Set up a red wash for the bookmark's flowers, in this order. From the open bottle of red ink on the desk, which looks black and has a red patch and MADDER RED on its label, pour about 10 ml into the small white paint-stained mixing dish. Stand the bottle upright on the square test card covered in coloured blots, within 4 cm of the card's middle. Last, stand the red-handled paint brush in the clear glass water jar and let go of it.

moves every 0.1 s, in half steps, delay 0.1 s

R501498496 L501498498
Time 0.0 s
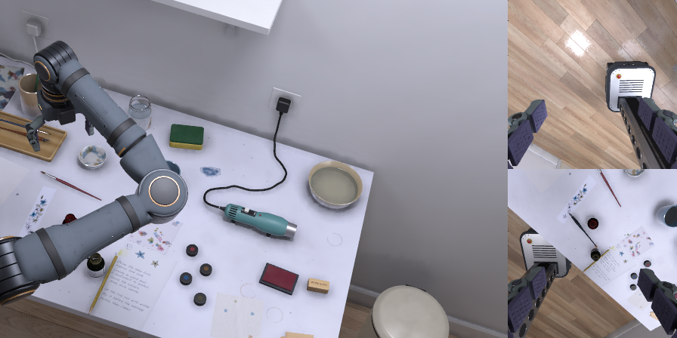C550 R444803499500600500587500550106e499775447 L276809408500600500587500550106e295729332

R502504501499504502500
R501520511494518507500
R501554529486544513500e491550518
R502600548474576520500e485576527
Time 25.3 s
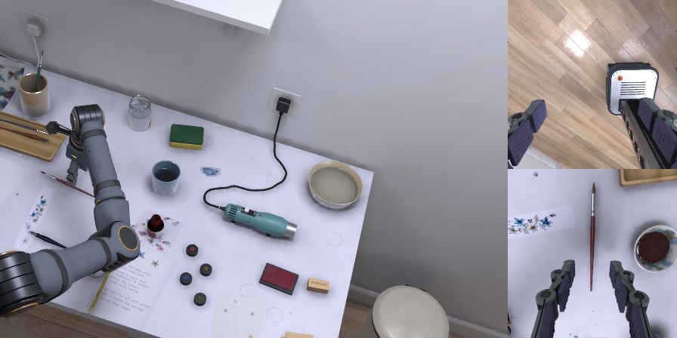C550 R443877534486599506539500592045e476835455 L276822408500600500587500550106e295741332

R497536497
R498548499500500500490
R498556499500500500500
R498554501
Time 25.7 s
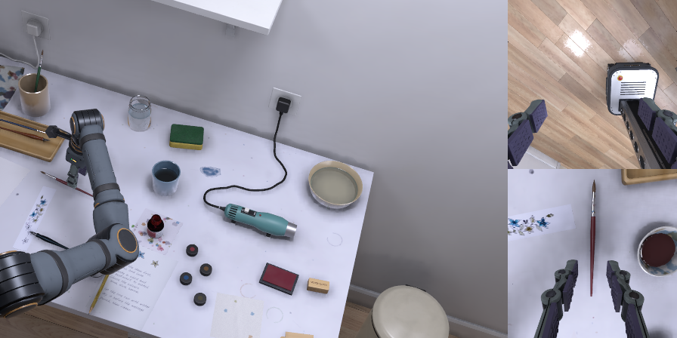C550 R443882534486599506539500592034e475837454 L276822408500600500587500550106e295741332

R499544498
R499534496500500500494
R501520496
R501512498
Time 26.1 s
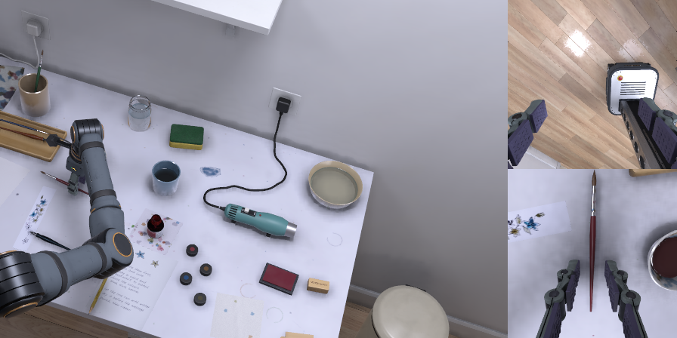C550 R442890534485599506539500592029e473840453 L276822408500600500587500550106e295741332

hold
hold
hold
R499500498502500501473
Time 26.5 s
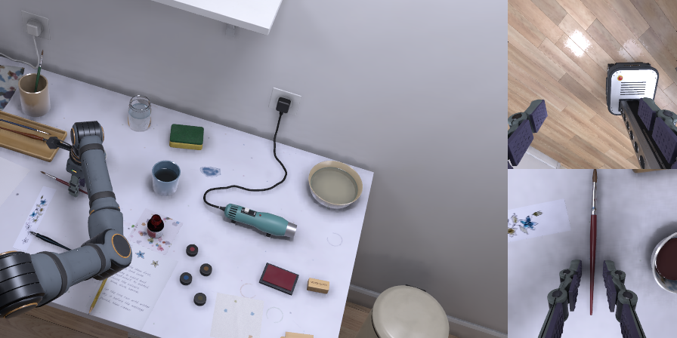C550 R442891534486599506539500592028e472841453 L276822408500600500587500550106e295741332

hold
hold
R500500500500500500500 L501498498
hold
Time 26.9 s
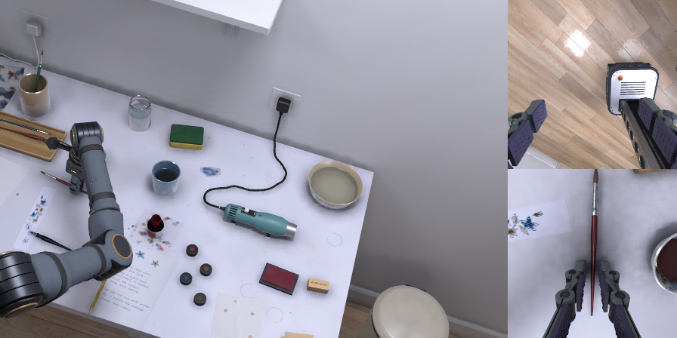C550 R442892534486599506539500592009e473841452 L276822408500600500587500550106e295741332

R501498498
hold
R501494498
R500486500
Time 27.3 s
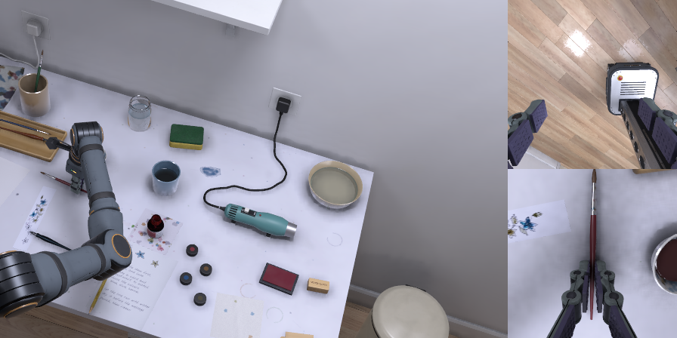C550 R442892534486599506539500592005e473841453 L276822408500600500587500550106e295741332

R501470498
R499456498
R499444498
R499440498
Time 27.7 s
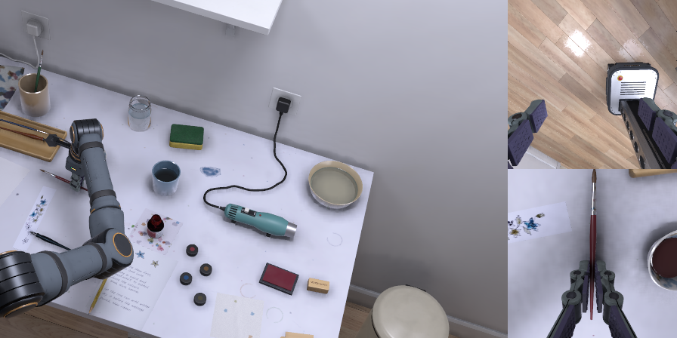C550 R442888534486599506539500592005e474840453 L276822408500600500587500550106e295741332

R500446500
R501458498
R501474498
hold
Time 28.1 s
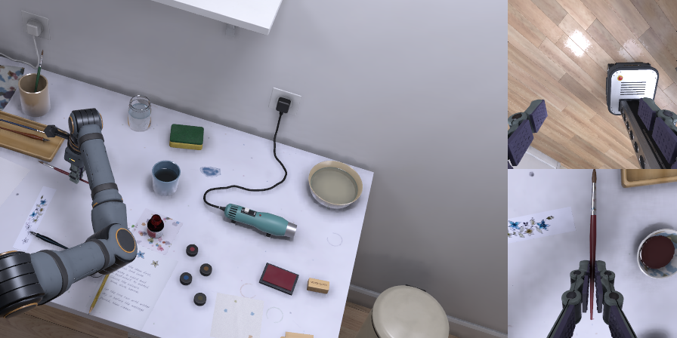C550 R442880535486599506539500592005e475837454 L276822408500600500587500550106e295741332

R501494498
hold
hold
hold
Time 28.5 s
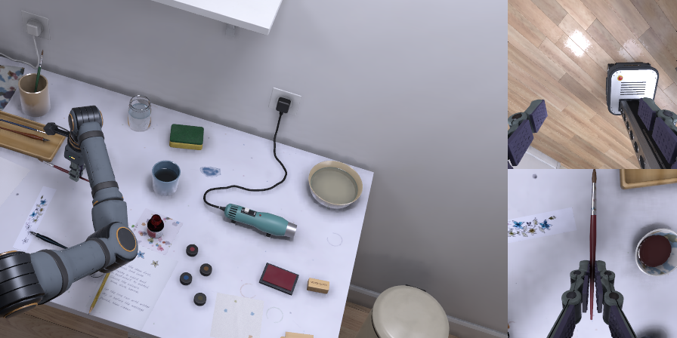C550 R442878534486599506539500592005e475836455 L276822408500600500587500550106e295741332

R505494503503498497500
R512488511504494493500
R519478524507488487500
R526468534511484482500
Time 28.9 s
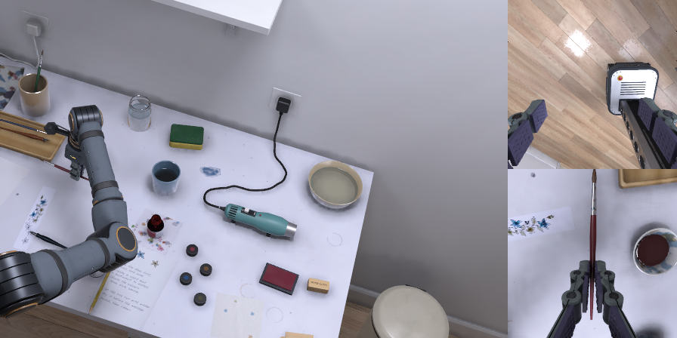C550 R443878535487599507538499593005e475836455 L276822408500600500587500550106e295741332

R533460546517478475500
R539452556520476470500
R542446561521472466500
R543442563522472464500
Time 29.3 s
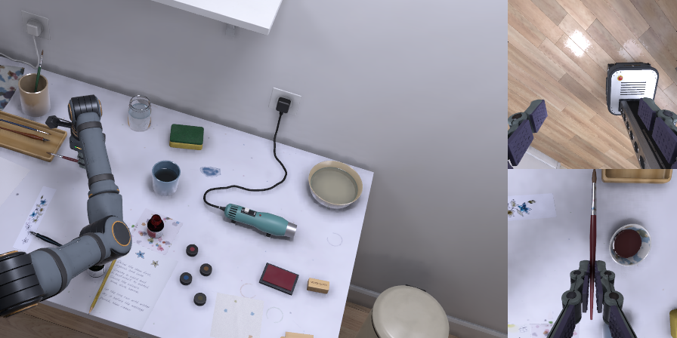C550 R448872542497599513526488596005e471835459 L276822408500600500587500550106e295741332

R546442562522470464500
R548444560524472465500
R548444560523472467500
R548444562523472467500
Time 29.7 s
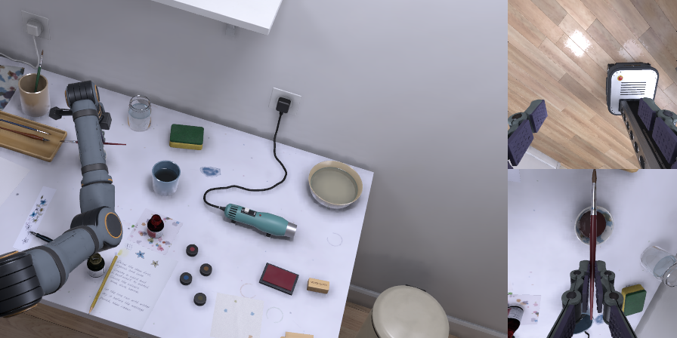C550 R455863553513596525506474596005e466833463 L276822408500600500587500550106e295741332

R547442564521470466500
R545442564522470464500
R543444563524470465500
R541446563524472465500
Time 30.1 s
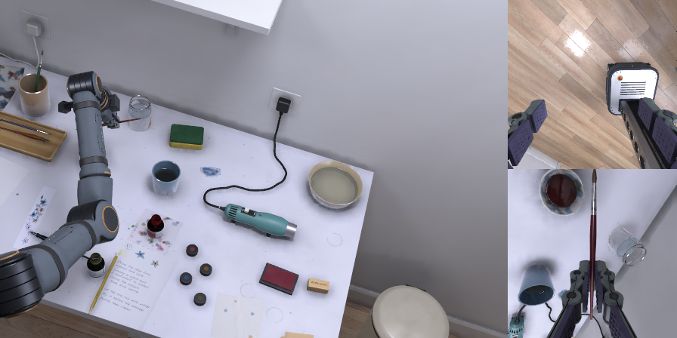C550 R463854564525589539485464592005e464830466 L276822408500600500587500550106e295741332

R541452563524472465500
R543458563524470465500
R541466563524470465500
R541472563523470467500
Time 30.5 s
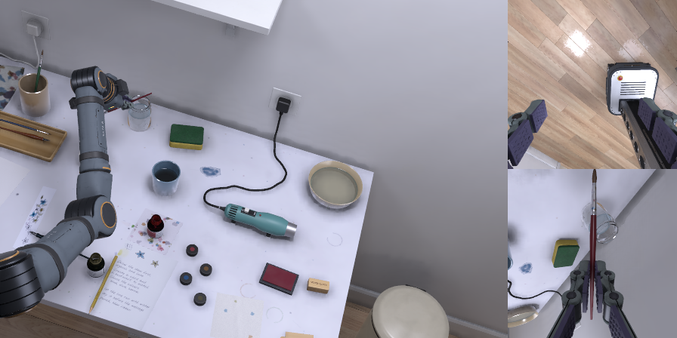C550 R469847573533579552466459584005e463829467 L276822408500600500587500550106e295741332

R543476563523470467500
R545482564523470467500
R543486563524470465500
R539490562523472467500
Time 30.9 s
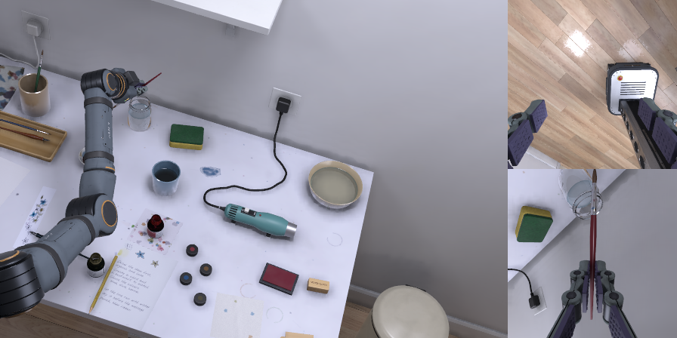C550 R477843585537563568441459570006e463827468 L276822408500600500587500550106e295741332

R535492557521474468500
R530492549519476474500
R524492535516482479500
R517494523512486487500
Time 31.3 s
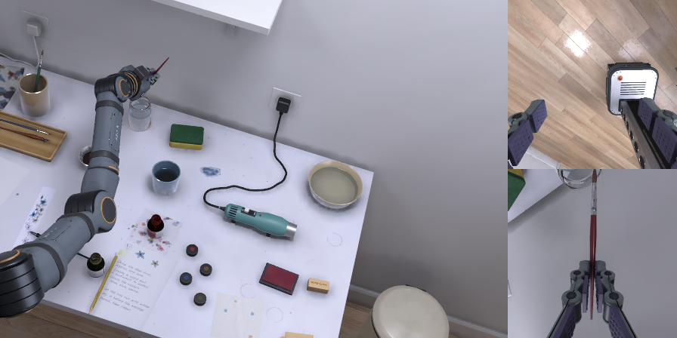C550 R484842596535548580425464555005e462826469 L276822408500600500587500550106e295741332

R508496510506492491500
R503498503
hold
hold
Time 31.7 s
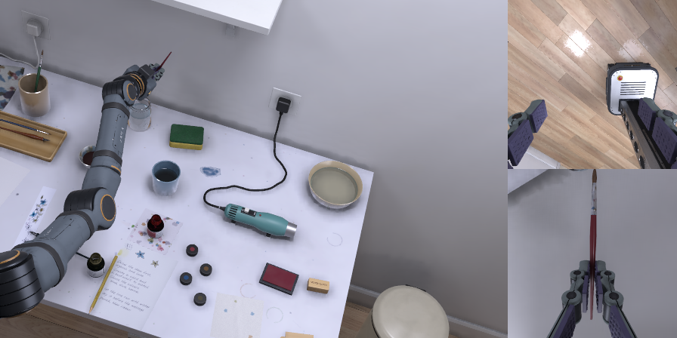C550 R486842599533542584419466548005e462824470 L276822408500600500587500550106e295741332

hold
R499506496
R497518495
R493538494
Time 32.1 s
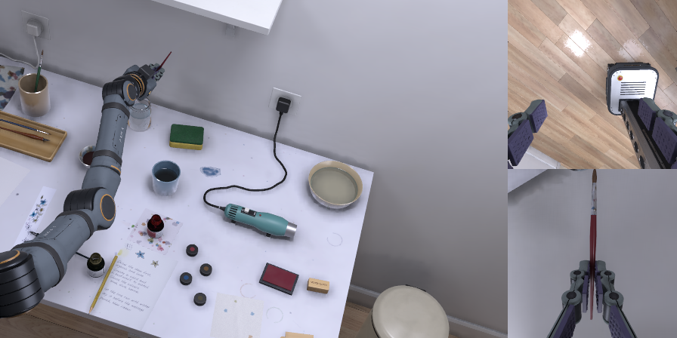C550 R486842599533542584419466548005e462824470 L276822408500600500587500550106e295741332

R489556493
R486572492
R484580490
R484578490
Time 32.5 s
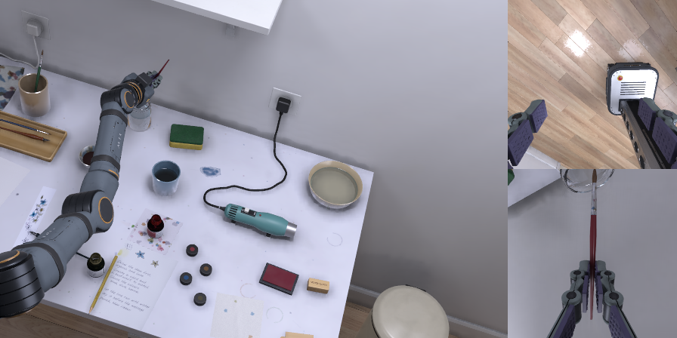C550 R484850599533542584419466548005e460827469 L276822408500600500587500550106e295741332

R484572492
R487556494
R489542495
R493526496
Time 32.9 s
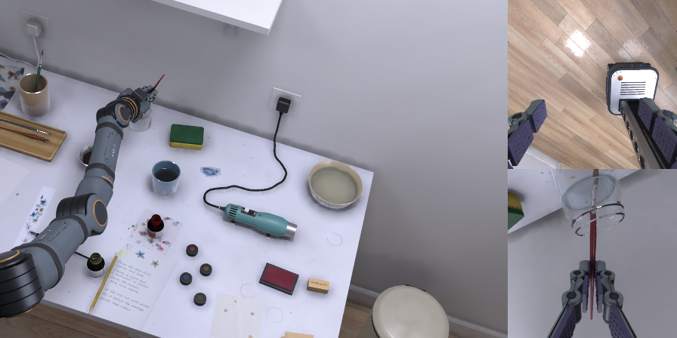C550 R482863598533542584419466548005e457830469 L276822408500600500587500550106e295741332

R495516497500500500518
hold
hold
hold
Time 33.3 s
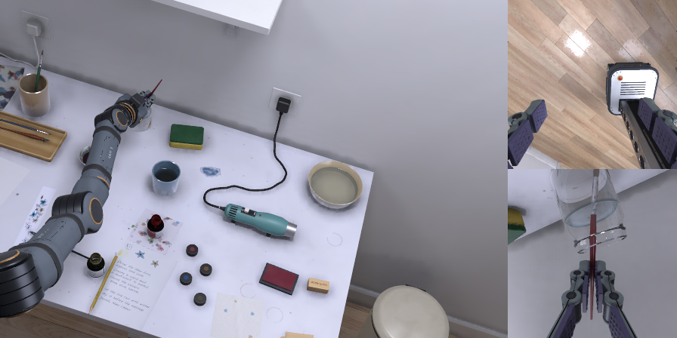C550 R481867598533542585419466548007e455829469 L276822408500600500587500550106e295741332

hold
hold
hold
hold
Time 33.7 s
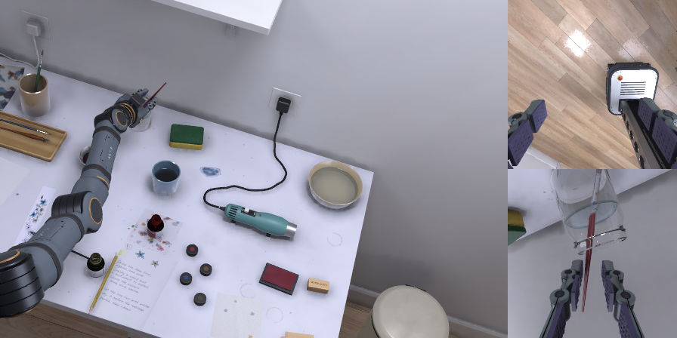C550 R481867598533542584419466548024e455829469 L276822408500600500587500550106e295741332

R500494492500500500504
R497490487500500500513
R495484478
R492476469502500501525
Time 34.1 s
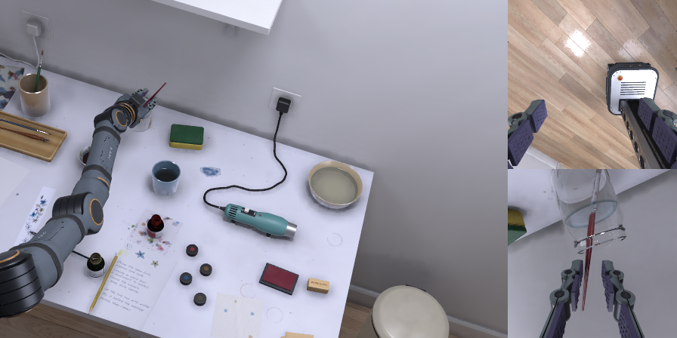C550 R481867597533542584419466549025e456830469 L276822408500600500587500550106e295741332

R485466455
R480454441502500501516
R475446429500500500500
R473442423500500500515
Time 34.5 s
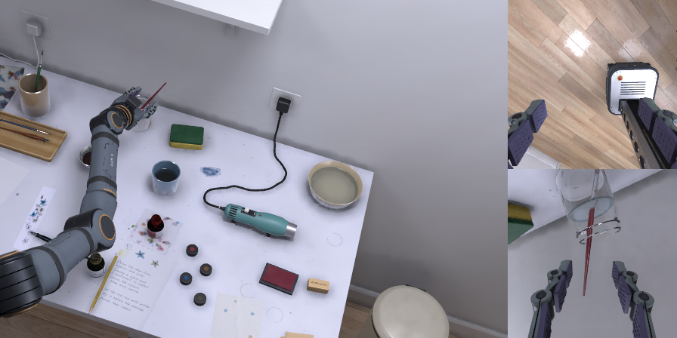C550 R478863591533542585419466548055e464837461 L276822408500600500587500550106e295741332

R474446427
R476454440
R485464457
R491474471
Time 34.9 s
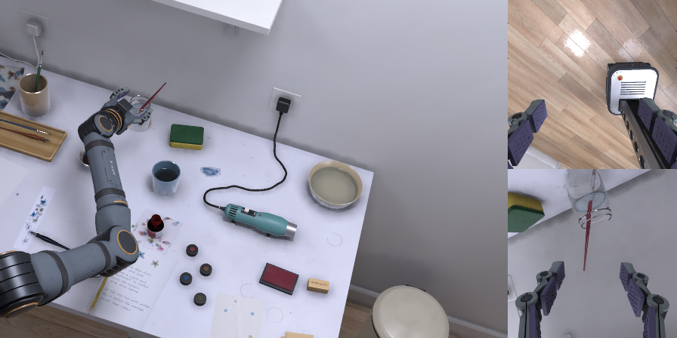C550 R474854579533541585419466548070e477837453 L276822408500600500587500550106e295741332

R496484482
hold
hold
hold
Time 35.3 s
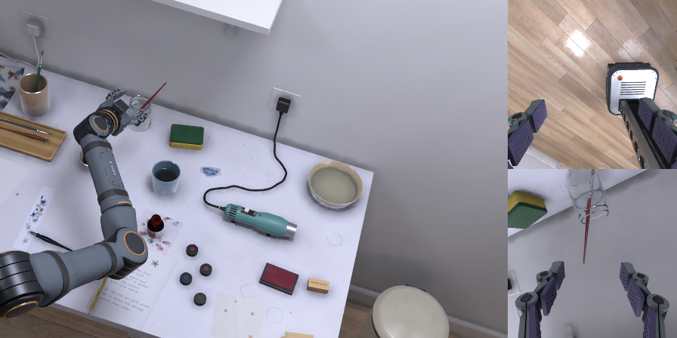C550 R473851576533542585419466548070e481835451 L276822408500600500587500550106e295741332

R501496498
hold
hold
hold
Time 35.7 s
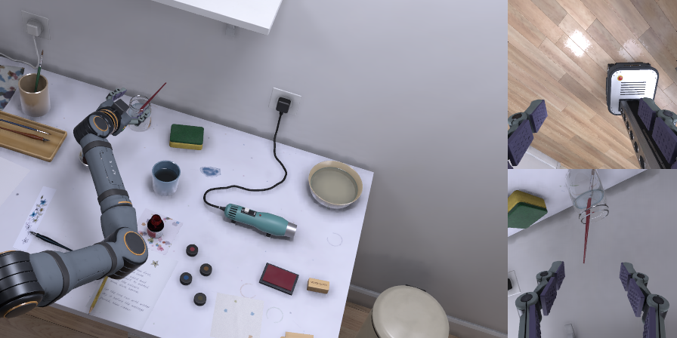C550 R473851576533542585419466548070e481835451 L276822408500600500587500550106e295741332

hold
hold
hold
hold
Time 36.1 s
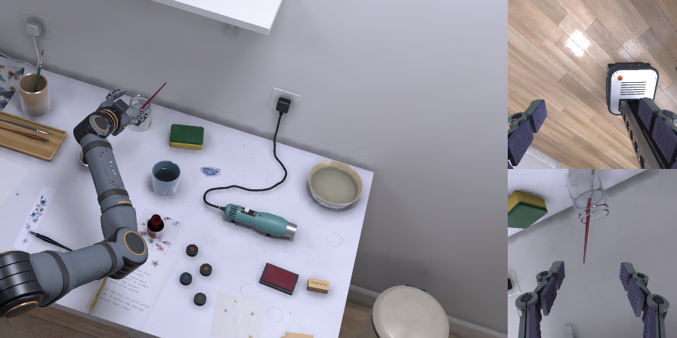C550 R473851576533542585419466548070e481835451 L276822408500600500587500550106e295741332

hold
hold
hold
hold
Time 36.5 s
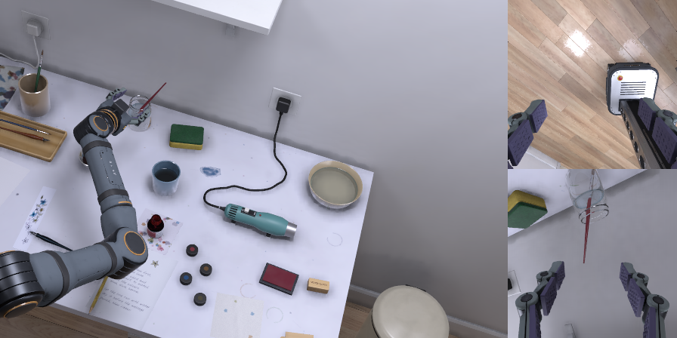C550 R473851576533542585419466548070e481835451 L276822408500600500587500550106e295741332

hold
hold
hold
hold
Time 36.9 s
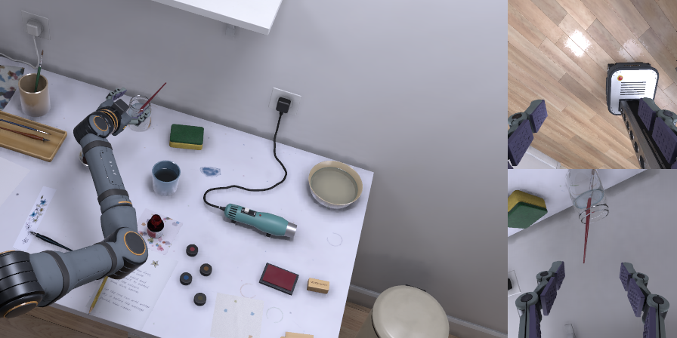C550 R473851576533542585419466548070e481835451 L276822408500600500587500550106e295741332

done
